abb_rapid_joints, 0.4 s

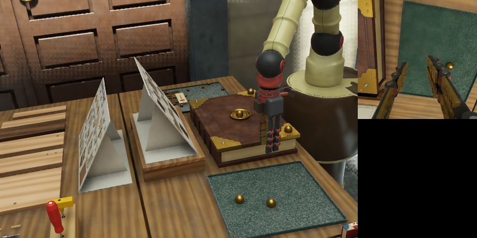R joints -31 22 24 83 0 52 35, 565 322 1018, -1 -1 -100, 7 100 -1, 42. Torso joints 259. Base. Camera 1263 1250 1720, -34 -82 -46, -91 42 -7
MoveAbsJ [-31.1,21.6,24.3,82.6,-0.2,51.9,35.1], vmax, fine, tool0;
g_MoveTo 42.3;
Set_torso [258.7];
Set_base [0.0,0.0,0.0];

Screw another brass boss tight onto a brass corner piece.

MoveAbsJ [-35.1,34.9,19.3,67.5,0.0,57.9,20.2], vmax, fine, tool0;
Set_base [-0.1,0.0,0.0];
